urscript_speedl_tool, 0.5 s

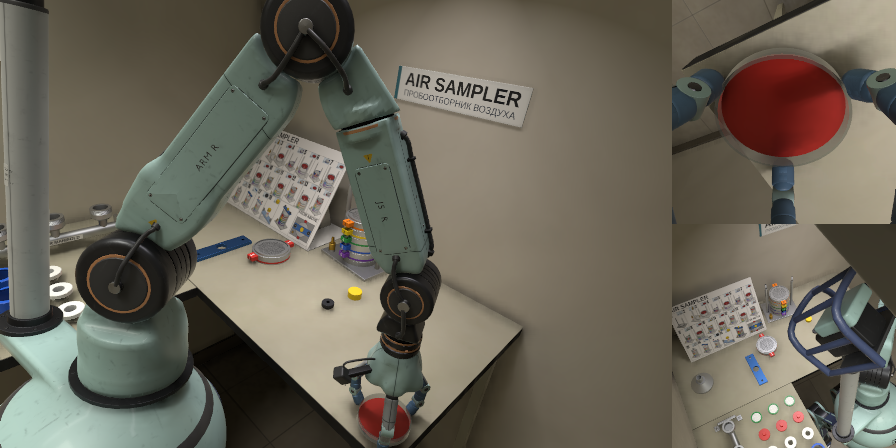R 138 562 460, 1 100 0, 15 0 99, 84, tips 0 -51 147, 43 24 146, -44 24 147. Base. Camera 586, 4 43 90, 99 -10 0

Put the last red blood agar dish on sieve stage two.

speedl(in_tool([0.043, 0.136, -0.083, -0.01, 0.00, -0.10]), a=5)
rq_move(131)
set_thumb([0.000, 0.000, 0.000])
set_index([0.000, 0.000, 0.000])
set_middle([0.000, 0.000, 0.000])
set_base([0.000, 0.000, 0.000])
